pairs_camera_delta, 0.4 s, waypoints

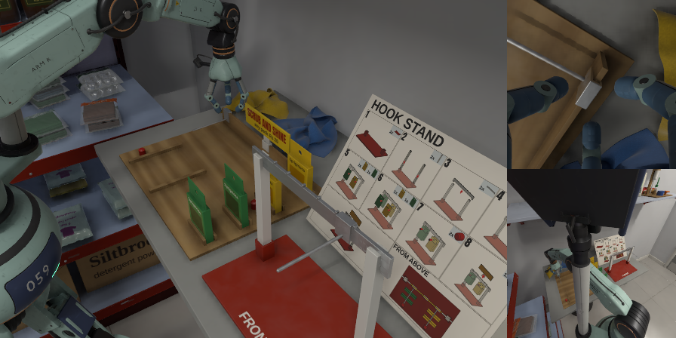R -72 -182 1297, 4 82 58, 85 -33 41, 46, tips 0 -31 146, 27 16 146, -27 16 146. Base. Camera 672, -4 -82 -58

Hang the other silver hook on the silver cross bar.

position x=+1 y=+11 z=+8 rotation rx=+0.1 ry=+0.0 rz=-0.1 grip=+1 thumb thumb_x=+0 thumb_y=-1 thumb_z=+0 index index_x=+0 index_y=+0 index_z=+0 middle middle_x=+0 middle_y=+0 middle_z=+0 | base forward=-1 left=+0 turn_left=+0.0
